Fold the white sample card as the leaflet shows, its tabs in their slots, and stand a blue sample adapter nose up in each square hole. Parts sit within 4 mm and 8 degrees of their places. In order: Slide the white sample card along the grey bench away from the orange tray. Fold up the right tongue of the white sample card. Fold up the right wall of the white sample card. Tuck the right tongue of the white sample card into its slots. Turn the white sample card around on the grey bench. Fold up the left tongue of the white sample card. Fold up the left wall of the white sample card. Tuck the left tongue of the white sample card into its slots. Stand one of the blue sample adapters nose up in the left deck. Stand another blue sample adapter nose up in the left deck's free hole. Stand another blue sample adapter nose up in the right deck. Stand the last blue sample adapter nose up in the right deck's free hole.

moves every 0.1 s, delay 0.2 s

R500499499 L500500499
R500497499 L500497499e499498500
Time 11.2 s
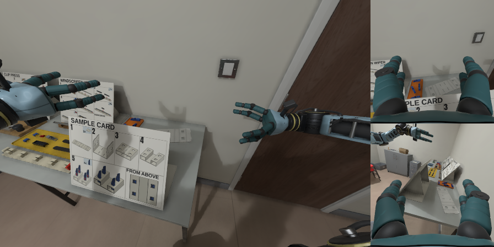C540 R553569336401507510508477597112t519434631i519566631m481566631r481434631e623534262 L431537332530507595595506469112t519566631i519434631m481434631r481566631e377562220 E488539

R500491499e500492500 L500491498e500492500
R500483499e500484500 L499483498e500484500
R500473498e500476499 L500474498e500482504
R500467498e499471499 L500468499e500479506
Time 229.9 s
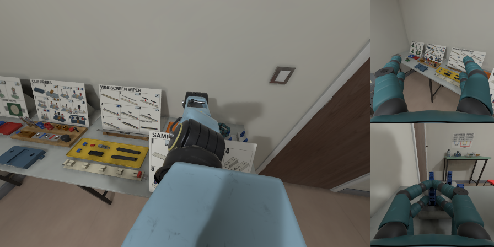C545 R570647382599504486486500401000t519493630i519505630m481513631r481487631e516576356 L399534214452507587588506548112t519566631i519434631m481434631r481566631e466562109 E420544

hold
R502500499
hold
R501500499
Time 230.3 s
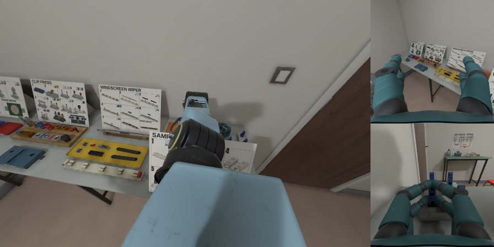C545 R571647382599504486486500401000t519493630i519505630m481513631r481487631e516576356 L399534214452507587588506548112t519566631i519434631m481434631r481566631e466562109 E420544

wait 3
Rt500504498i500492496m500490496r500510496
Rt500497500i500502499m500497498r500503498
R500500499t500488501i500512501m500505500r500495500
Rt500486501i500516501m500508500r500492500
Rm500508500r500492500
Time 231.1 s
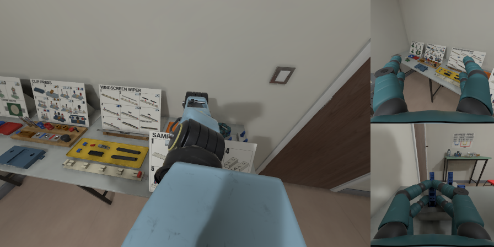C545 R571647382599504486486500401007t519487631i519510630m481515631r481485631e516576356 L399534214452507587588506548112t519566631i519434631m481434631r481566631e466562109 E420544

hold
Rm500502500r500498500
hold
hold
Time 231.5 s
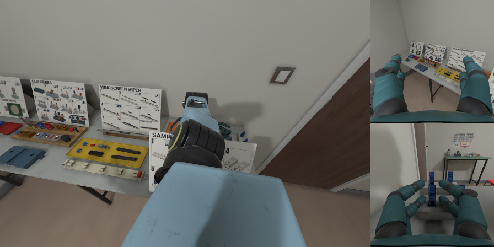C545 R571647382599504486486500401026t519479631i519521631m481522631r481479631e516576356 L399534214452507587588506548112t519566631i519434631m481434631r481566631e466562109 E420544

R499499500
R494497500500500501500
R486495501500500502500
R482485501501500506500
R483471500502500511500
R486461498503500519500
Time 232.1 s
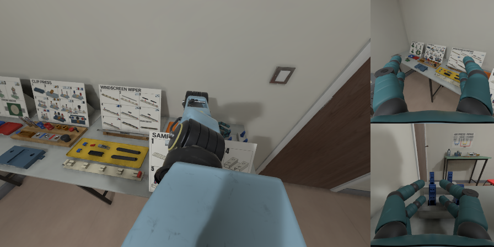C545 R568646383599506486486500401026t519479631i519521631m481522631r481479631e516574356 L399534214452507587588506548112t519566631i519434631m481434631r481566631e466562109 E420544

R487459494504500526500e558426490
R484461491504500532500e563428479
R479465489505500535500e563438470
R474467489505500535500e557448464
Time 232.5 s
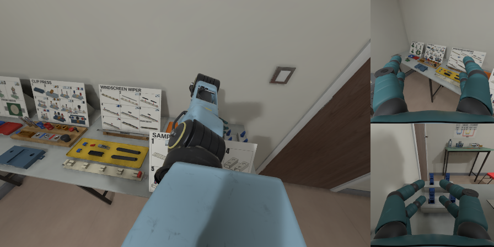C545 R563636383596526487487500401026t519479631i519521631m481522631r481479631e531552355 L399534214452507587588506548112t519566631i519434631m481434631r481566631e466562109 E420544

R467469491505500536500e552458460
R470475493504500530500
R480483495503500520500
R490492497
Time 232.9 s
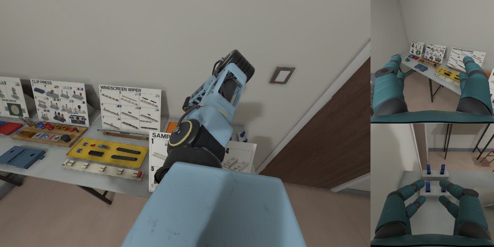C544 R553626380576564490487500401026t519479631i519521631m481521631r481479631e547537344 L399534214452507587588506548112t519566631i519434631m481434631r481566631e466562109 E420544

hold
R499499500
hold
hold
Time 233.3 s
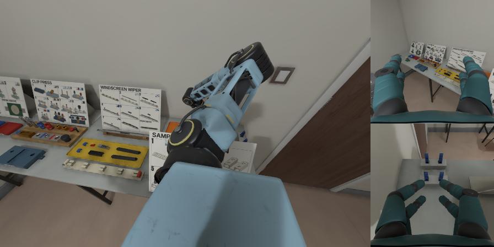C544 R550624379571570491487500401026t519479631i519521631m481521631r481479631e550535341 L399534214452507587588506548112t519566631i519434631m481434631r481566631e466562109 E420544

hold
hold
hold
hold
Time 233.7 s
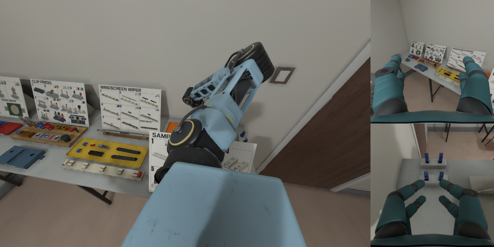C544 R550624379571570491487500401026t519479631i519521631m481521631r481479631e550535341 L399534214452507587588506548112t519566631i519434631m481434631r481566631e466562109 E420544

hold
hold
hold
hold
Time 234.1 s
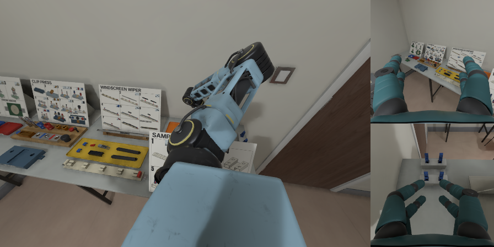C544 R550624379571570491487500401026t519479631i519521631m481521631r481479631e550535341 L399534214452507587588506548112t519566631i519434631m481434631r481566631e466562109 E420544

hold
hold
hold
hold
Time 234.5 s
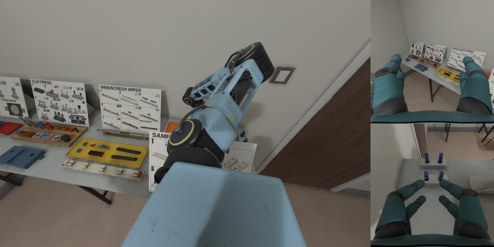C544 R550624379571570491487500401026t519479631i519521631m481521631r481479631e550535341 L399534214452507587588506548112t519566631i519434631m481434631r481566631e466562109 E420544

done
